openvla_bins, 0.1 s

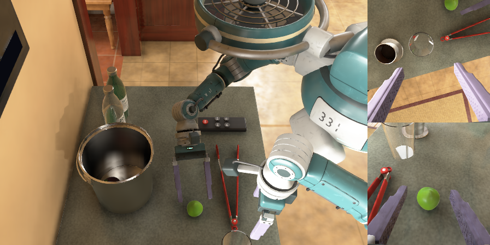R 29 196 990, 11 99 -7, -99 11 -9, 68. L 150 185 758, -6 58 81, 18 -80 58, 80. Camera 946, 0 -65 -76

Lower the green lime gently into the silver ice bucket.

128 135 132 128 128 128 203 128 128 128 128 128 128 255
